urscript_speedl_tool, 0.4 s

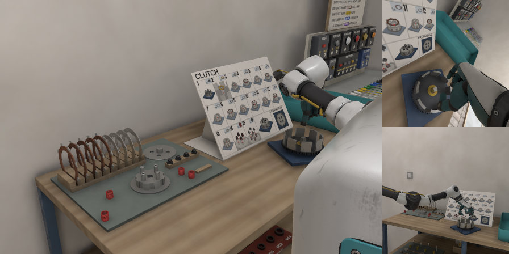R 375 406 1041, -1 100 0, 50 0 86, 26, tips 16 18 106, 16 75 108, 6 43 73, -10 41 64, -21 40 58. Base. Camera 512, 0 37 93, 100 1 0

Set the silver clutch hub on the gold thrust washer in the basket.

speedl(in_tool([0.001, 0.000, -0.004, 0.00, 0.00, 0.00]), a=5)
rq_move(186)
set_thumb([0.000, 0.000, 0.003])
set_index([-0.001, 0.003, 0.003])
set_middle([0.000, 0.002, 0.003])
set_ring([0.000, 0.000, 0.002])
set_little([0.002, -0.003, 0.002])
set_base([0.000, 0.000, 0.000])
